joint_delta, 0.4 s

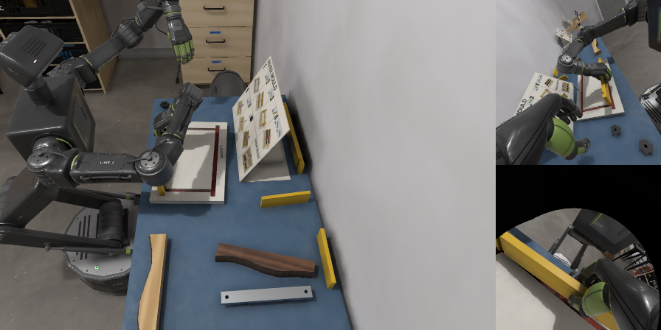R joints 95 21 -83 85 131 -108 -99, 379 -62 81, 0 0 -100, -99 12 0, 10, tips 17 33 125, 23 58 125, 4 57 126, -12 56 120, -26 54 109. L joints 100 41 -53 77 113 -103 -29, 468 194 262, 0 0 -100, -17 98 0, 40, tips 15 -20 124, 21 -74 125, 4 -75 125, -12 -75 122, -27 -77 109. Torso joints 280. Base. Camera 441 -932 946, 18 61 -77, 97 -24 4

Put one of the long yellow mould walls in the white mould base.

R482501496506482512491490t499531487i497480490m500493497r500498499l500499500 Lt500500499i500499500r500500500l500500500
